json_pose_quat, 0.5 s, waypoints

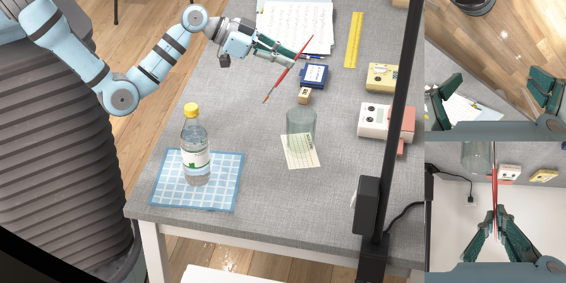R 542 -436 233, 70 -57 -42, 63 78 -1, 6. L 552 212 176, 0 0 -100, 0 100 0, 120. Camera -181 -1460 1081, 34 67 -66, 87 -49 -5
{"right": {"position": [0.542, -0.436, 0.233], "rotation": [0.506, 0.276, 0.796, -0.185], "gripper": 0.006}, "left": {"position": [0.552, 0.212, 0.176], "rotation": [0.000, 0.000, -1.000, 0.000], "gripper": 0.120}}

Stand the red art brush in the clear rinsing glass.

{"right": {"position": [0.540, -0.491, 0.258], "rotation": [0.639, 0.249, 0.690, -0.230], "gripper": 0.000}}
